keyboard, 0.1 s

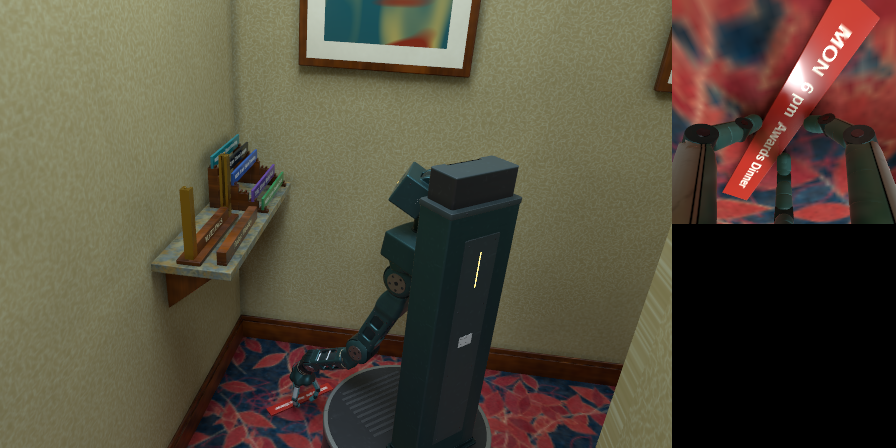R -61 1514 1633, 1 100 -1, 56 -1 -83, 55, tips 0 -38 152, 30 17 152, -30 17 152. Base. Camera 1529, 2 42 91, 100 -5 0

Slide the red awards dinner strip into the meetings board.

> d1 r4 s1 z3 index 1 1 1 middle -1 1 1
